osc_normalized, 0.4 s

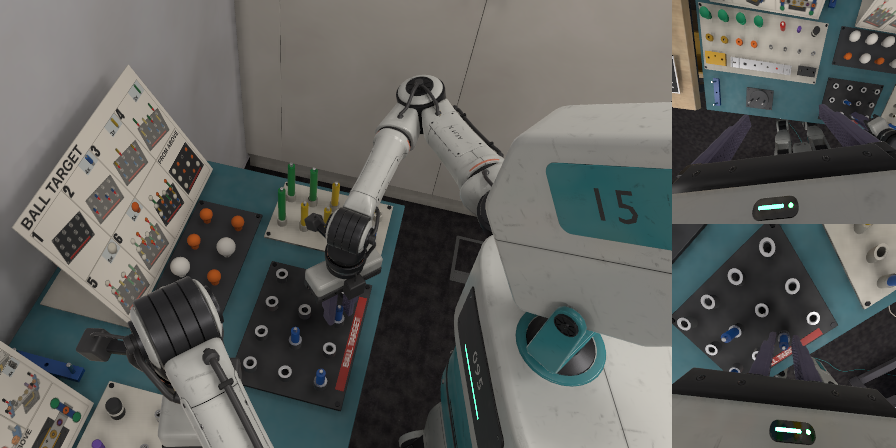R 287 -270 896, 0 0 -100, -87 -49 0, 29. L 470 59 1216, 0 0 -100, 0 -100 0, 128. Camera 374 313 1949, -7 -60 -80, -100 4 6

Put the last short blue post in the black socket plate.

[0.004, -0.003, 0.082, 0.000, 0.000, 0.000, 0.54, 0.000, 0.000, 0.000, 0.000, 0.000, 0.000, -1.00]
